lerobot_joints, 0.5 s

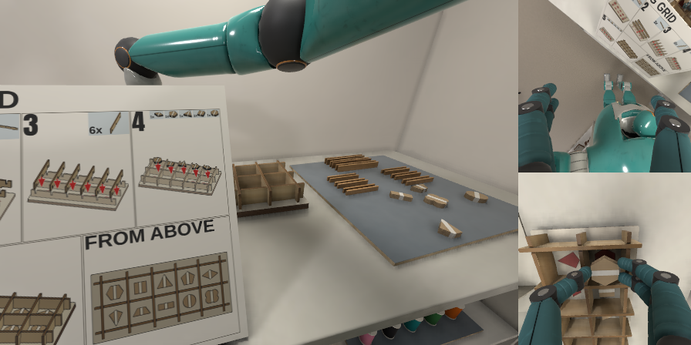R joints 85 36 -62 50 78 -87 63, 627 -198 77, 0 0 -100, 84 -55 0, 35, tips 0 -26 145, 12 26 146, -12 26 146. L joints 120 65 -53 107 -53 115 -8, 338 154 454, 0 0 -100, 0 -100 0, 126, tips 0 75 145, 12 -74 147, -12 -74 147. Torso joints 463. Base. Head -46 25. Camera 171 -66 263, 63 -65 -42, -72 -70 0
{"right_j1.pos": 85.3, "right_j2.pos": 36.5, "right_j3.pos": -62.0, "right_j4.pos": 50.0, "right_j5.pos": 77.7, "right_j6.pos": -87.1, "right_j7.pos": 62.8, "right_grip.pos": 28, "right_thumb_x.pos": 0.0, "right_thumb_y.pos": -26.4, "right_thumb_z.pos": 145.4, "right_index_x.pos": 11.5, "right_index_y.pos": 25.8, "right_index_z.pos": 146.4, "right_middle_x.pos": -11.5, "right_middle_y.pos": 26.1, "right_middle_z.pos": 146.2, "left_j1.pos": 120.1, "left_j2.pos": 65.5, "left_j3.pos": -52.7, "left_j4.pos": 107.1, "left_j5.pos": -53.3, "left_j6.pos": 115.1, "left_j7.pos": -8.3, "left_grip.pos": 100, "left_thumb_x.pos": 0.0, "left_thumb_y.pos": 75.1, "left_thumb_z.pos": 145.4, "left_index_x.pos": 11.5, "left_index_y.pos": -74.1, "left_index_z.pos": 146.5, "left_middle_x.pos": -11.5, "left_middle_y.pos": -74.1, "left_middle_z.pos": 146.5, "t1.pos": 463.1, "forward.pos": 0.0, "left.pos": 0.0, "turn_left.pos": 0.0, "pan.pos": -45.7, "tilt.pos": 25.1}

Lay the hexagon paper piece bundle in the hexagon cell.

{"right_j1.pos": 85.3, "right_j2.pos": 36.5, "right_j3.pos": -62.0, "right_j4.pos": 50.0, "right_j5.pos": 77.7, "right_j6.pos": -87.1, "right_j7.pos": 62.8, "right_grip.pos": 35, "right_thumb_x.pos": 0.0, "right_thumb_y.pos": -30.9, "right_thumb_z.pos": 145.6, "right_index_x.pos": 11.5, "right_index_y.pos": 30.4, "right_index_z.pos": 146.5, "right_middle_x.pos": -11.5, "right_middle_y.pos": 30.6, "right_middle_z.pos": 146.2, "left_j1.pos": 120.1, "left_j2.pos": 65.5, "left_j3.pos": -52.7, "left_j4.pos": 107.1, "left_j5.pos": -53.3, "left_j6.pos": 115.1, "left_j7.pos": -8.3, "left_grip.pos": 100, "left_thumb_x.pos": 0.0, "left_thumb_y.pos": 75.1, "left_thumb_z.pos": 145.4, "left_index_x.pos": 11.5, "left_index_y.pos": -74.1, "left_index_z.pos": 146.5, "left_middle_x.pos": -11.5, "left_middle_y.pos": -74.1, "left_middle_z.pos": 146.5, "t1.pos": 463.1, "forward.pos": -0.1, "left.pos": 0.0, "turn_left.pos": 0.0, "pan.pos": -45.7, "tilt.pos": 25.0}
